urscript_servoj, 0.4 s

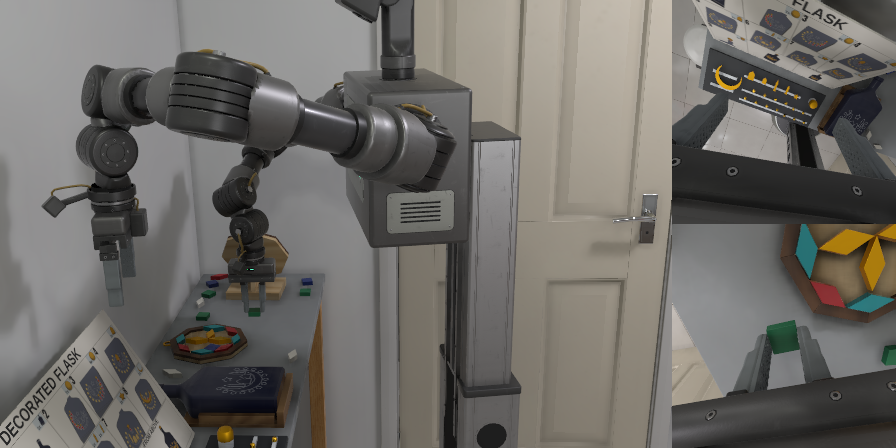R joints 66 55 -108 117 -61 -28 64, 348 -348 72, 0 0 -100, 99 -12 0, 28. L joints 114 37 -108 100 -84 19 151, 531 291 395, 0 0 -100, 0 -100 0, 110. Torso joints 933. Base. Camera 309 1408 814, -9 -95 -29, -99 10 -3
servoj([1.1564, 0.9522, -1.8791, 2.0347, -1.0721, -0.4933, 1.1144]) # right
rq_move(189) # right
servoj([1.9984, 0.6434, -1.8895, 1.7483, -1.4579, 0.3235, 2.6394]) # left
rq_move(0) # left
set_torso([0.933])
set_base([0.000, 0.000, 0.0000])

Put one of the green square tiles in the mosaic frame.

servoj([1.1966, 0.8864, -1.8573, 1.9046, -1.0870, -0.4056, 0.8954]) # right
rq_move(201) # right
servoj([1.9986, 0.6436, -1.8891, 1.7496, -1.4580, 0.3235, 2.6405]) # left
set_base([0.000, 0.000, -0.0003])
